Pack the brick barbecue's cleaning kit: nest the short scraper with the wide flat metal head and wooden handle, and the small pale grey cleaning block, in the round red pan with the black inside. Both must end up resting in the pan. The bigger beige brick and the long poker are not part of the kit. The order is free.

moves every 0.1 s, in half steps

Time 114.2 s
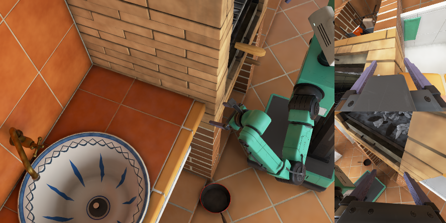C561 R599812551439576476479513597080e671828568 L522827418450569552439514422080e586844363

R502498499 L502498499
L515498496
L534498491500502500463
L546500507499510498500
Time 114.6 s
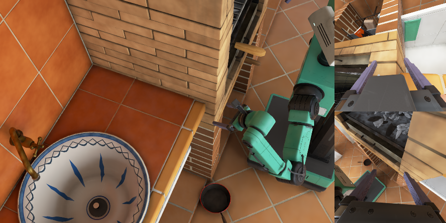C561 R599812550439576476479513597080e671828568 L526827417450569553438514423080e587846363

L548504536499520496500
L546508563499528493500
L544510582499534493500
L547512593499538493500
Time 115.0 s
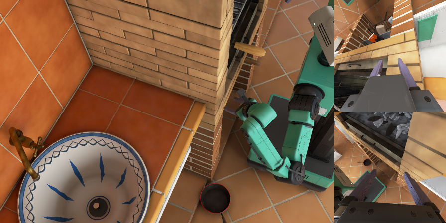C561 R599812551439576476479513597080e671828568 L536829432466572561423516438043e585844363

L548514594502540493500
L550522593507542492500
L550530590511542491500
L548540584517542489500e502498499
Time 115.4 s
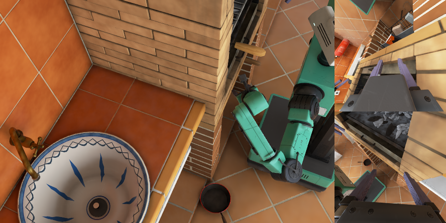C561 R599812551439576476479513597080e671828568 L546833449487571569411522461043e582840363

L547550577523542490500e512508499
L544562567530538489500
L539570556536532487500
L530574548542520485500
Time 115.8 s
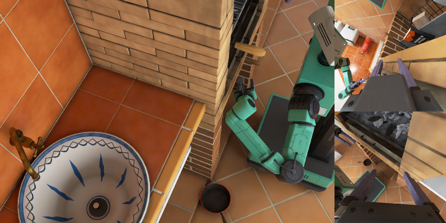C561 R599812551439576476479513597080e671828568 L556849465517552584407536496043e585845363

L523574543545506486500
L520568538542494485500
L514556535535486483500e564550516
L508542529526482482500
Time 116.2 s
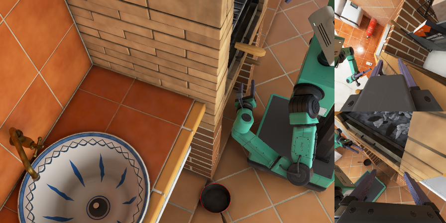C561 R599812551439576476479513597080e671828568 L560862474517524596412548504043e599857366

L502532526519482482500
L500524523515482483500
L499516521513484485500
L498510517510488487500
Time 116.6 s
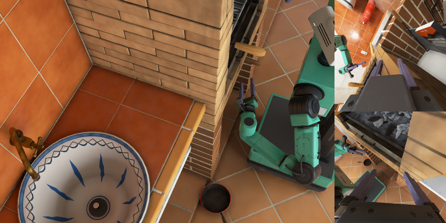C561 R599812551439576476479513597080e671828568 L560867478508512599418557500043e607864370

L497506512507490489500
R500500500 L499504506504492492500
L501500502
hold
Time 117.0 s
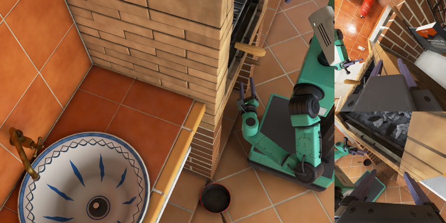C561 R599812551439576476479513597080e671828568 L559867480503508600422562498043e610865371

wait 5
L500498497
hold
hold
hold
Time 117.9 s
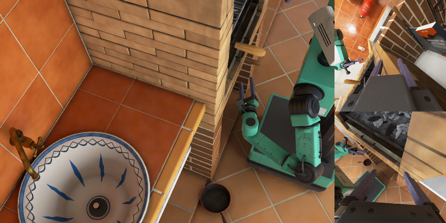C561 R599812551439576476479513597080e671828568 L559867480504509600422562498043e610865371

R502502499 L500502500
R502508499e500510500 L500508500e497508500
R502516499e500518500 L502518499e499518498
R500526497e500526500 L502526499e499528498
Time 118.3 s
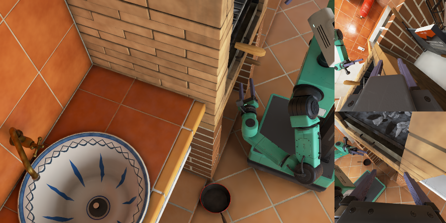C561 R599815551439576476479513597080e671831568 L559870480504509600422562497043e610867371

R500534497e498536501 L500534500e498538501
R500542500e500544500 L500542500e500542503
R500548500e503548498 L502550499e502544503
R502550499e503548498 L500550497e501544502
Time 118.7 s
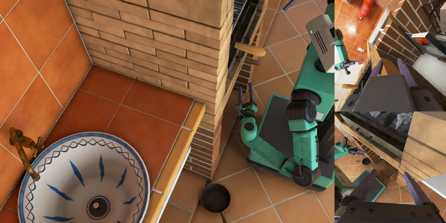C561 R599825551439576476479513597080e672840567 L559881480504508600422562498043e610876371

R502546499e502546499 L499546498e500544500
R502540499e500542500 L500542500e498542501
R500540500e500540500 L502540499e500542500
R500542500e500542500 L502540499e500542500
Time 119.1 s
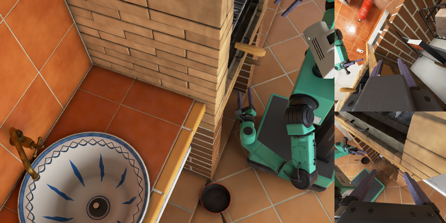C561 R599835551439576476479513597080e672850567 L559890480504508600422562498043e610885371

R500542497e500544500 L500542500e500544500
R500538497e498540501 L500540500e498542501
R502538499e500540500 L502540499e500540500
R502538499e500540500 L502538499e500540500
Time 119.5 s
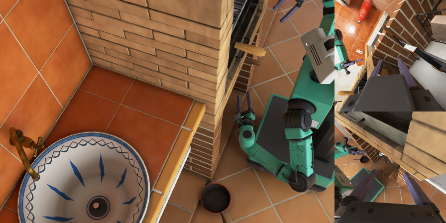C561 R599844551439576476479513597080e672859567 L559899480504508600422562498043e610895371

R502542499e500542500 L500540500e500542500
R500540500e500542500 L500540500e498542501
R500540500e500542500 L499540498e500542500
R500538497e498540501 L500538497e499540498
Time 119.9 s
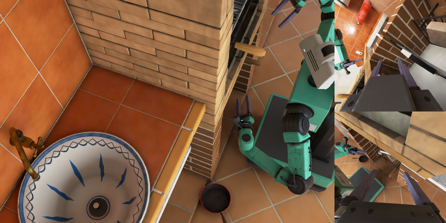C561 R599853551439576476479513597080e672868567 L559908480503508600422562497043e610904372

R500542497e500542500 L502542499e500542500
R500542500e500544500 L500544500e500542500
R500540500e500542500 L500540500e498542501
R502538499e500540500 L502538499e499540498
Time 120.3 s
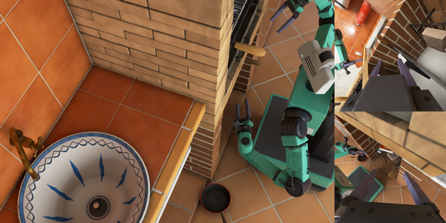C561 R599862551439576476479513597080e672877567 L559918480504508600422562498043e610913372

R502540499e500542500 L502540499e500542500
R502540499e500542500 L500540500e498542501
R500538500e500540500 L500538500e498542501
R500538500e500540500 L500540500e500542500
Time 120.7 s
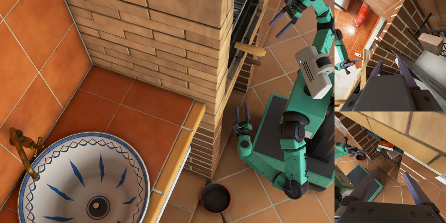C561 R599871551439576476479513597080e672886567 L559927480504508600422562498043e610922371

R502536499e498540501 L500538500e499540498
R502530499e495534504 L502530499e498538497
R500522500e495524504 L502520499e498530497
R500512500 L500512500
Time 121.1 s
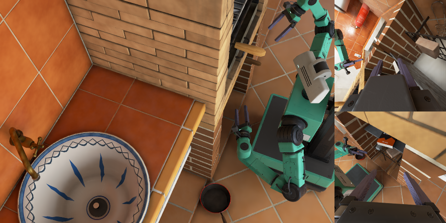C561 R599877551439576476479513597080e671893568 L559932480504509600422562497043e610930371

hold
hold
hold
hold
L492496509504496492500
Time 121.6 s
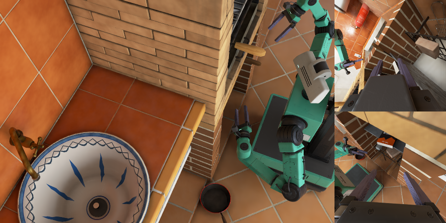C561 R599877551439576476479513597080e671894568 L559933480504508600422562498043e609930371

L483490521509490483500
L474484528512484476500
L466478531513478472500
L456470534517474466500
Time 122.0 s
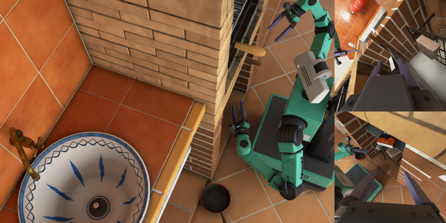C561 R599877551439576476479513597080e671894568 L554930486493501600434575495043e607934374

L449464535520472464500
L443460531523470464500
L441458528523470464500
L437458524523470462500
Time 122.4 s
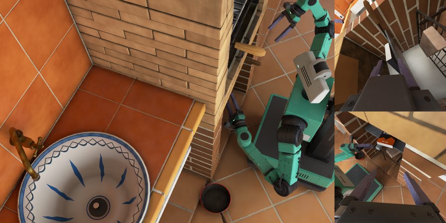C561 R599877551439576476479513597080e671894568 L542921494472490595457590497043e602940380

L436460519523470462500
L437460516523470462500
L439462512523472462500
L439464510523472462500
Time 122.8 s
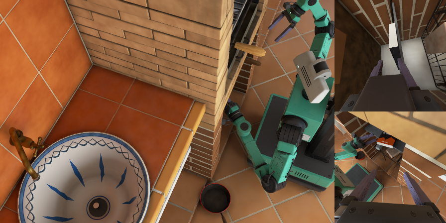C561 R599877551439576476479513597080e671894568 L528913498449486585485599507043e588941384

L438468508522472460500
L439472510521472458500
L442476510521474458500
L441480513520476457500
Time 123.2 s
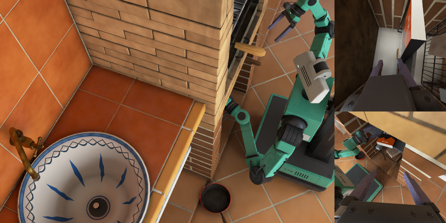C561 R599877551439576476479513597080e671894568 L515907501430492571512597523043e576942395

L440482514520476457500
L437486514518478455500
L434490513517480454500
R500498497 L433496514516482452500
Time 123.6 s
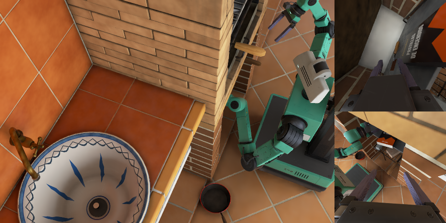C561 R599877551439576476479513597080e671894568 L501904504420509559538584539043e567943414

L431502516518484451500
L432508517518486451500
L435512518518488451500
L439518520518492451500
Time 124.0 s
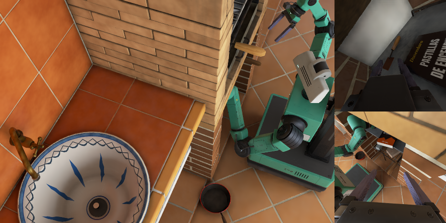C561 R599877551439576476479513597080e671894568 L486906509421531553560560553043e560936430

L445524520518494451500
L452526520517496454500
L460526521515498458500
L466524519513498462500
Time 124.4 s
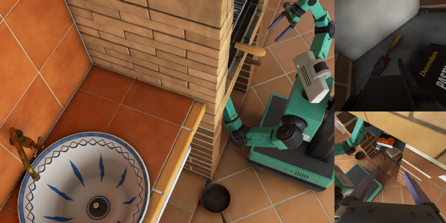C561 R599877551439576476479513597080e671894568 L475912514434550556574530560043e556927440

L471520515511498466500
L477516510509498470500
L479510506508498474500
L482506504507498479500
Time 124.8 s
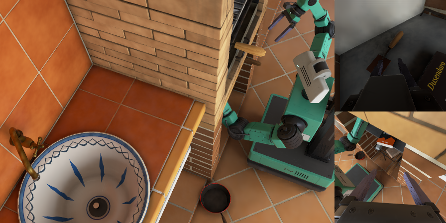C561 R599877551439576476479513597080e671894568 L470916517446561558577509563043e552918445

L487502500505498484500
hold
hold
hold
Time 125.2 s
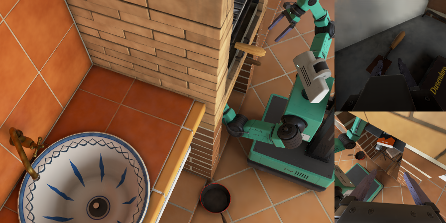C561 R599877551439576476479513597080e671894568 L468916517450563559577502563043e551915446

hold
L489500509500496497500
L478502517499494496500
L474504522498494497500
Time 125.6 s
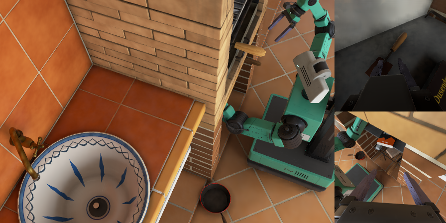C561 R599877551439576476479513597080e671894568 L466917519450565558576501565043e551911448

L474506522498496497500
L479506522
L479506516500498500500
L484506512
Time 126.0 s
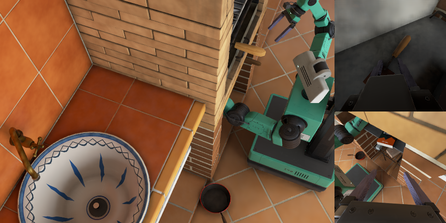C561 R599877551439576476479513597080e671894568 L460919524450566556574500567043e551899453

L491504507
L495500504
hold
hold
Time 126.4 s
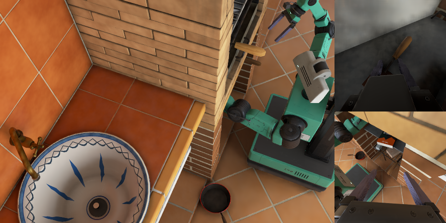C561 R599877551439576476479513597080e671894568 L459920525450566556574500567043e552894455

L500498497500498500460
L500498497500498500460
L502498499500500500460
L502498499500500500465
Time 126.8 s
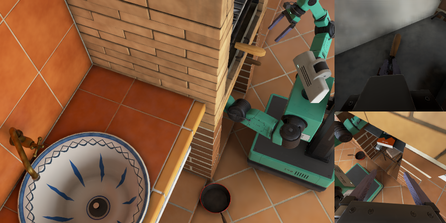C561 R599877551439576476479513597080e671894568 L459919525449566555574500567008e552894456

hold
hold
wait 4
L502500499500500500500
hold
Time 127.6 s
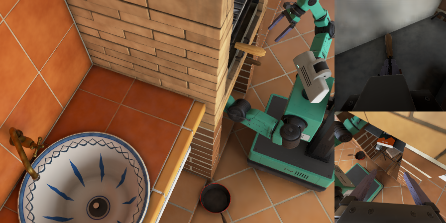C561 R599877551439576476479513597080e671894568 L459919525449566555574500567007e552894456

hold
hold
L502500499500500500514
L502500499500500500509
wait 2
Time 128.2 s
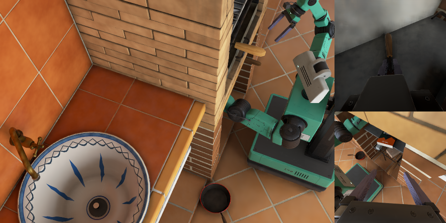C561 R599877551439576476479513597080e671894568 L459919525449566555574500567016e552894456

L500498497
L500504500
L500508500502500499484
L502506499
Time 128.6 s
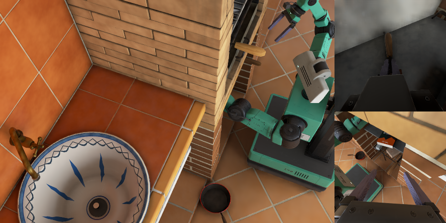C561 R599877551439576476479513597080e671894568 L459920526449566556574500567007e552893456

hold
hold
hold
hold
L499490496502500503500
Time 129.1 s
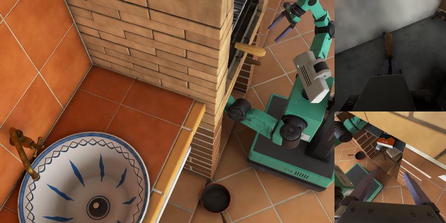C561 R599877551439576476479513597080e671894568 L459920526449566556574500567007e552894456

L498474491503500508500
L499464486508496514500
L504466476512494519500
L511474471512494519500
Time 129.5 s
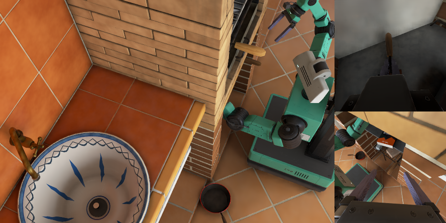C561 R599877551439576476479513597080e671894568 L459914522441557558572503570007e551906451

L516478472509494515500
L512486483505496509500
L505494494
hold
hold
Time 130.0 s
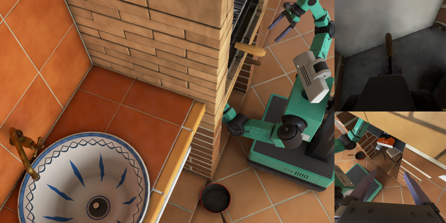C561 R599877551439576476479513597080e671894568 L461912519437552558570505571007e552915447

L516488488503498508500
L537478476508494514500
L553472471511494517500
L567470468510494520500
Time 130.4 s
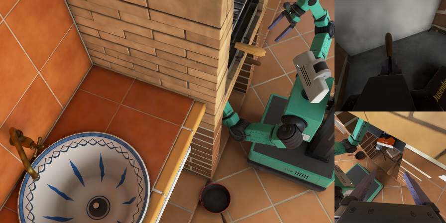C561 R599877551439576476479514597080e671894568 L468908515431543558567507574007e556925444

L579468464513492523500
L590468463514492527500
L596472463513492530500
L599478464513490530500
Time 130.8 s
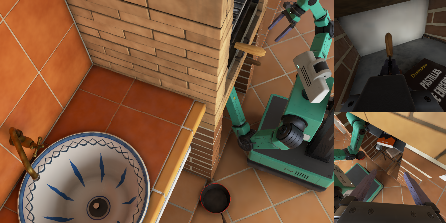C561 R599877551439576476479514597080e671894568 L484902508422526557561512578007e568941436

L599490468515492532500
L602502471513496533500
L599522474513500530500
L592538474515506526500
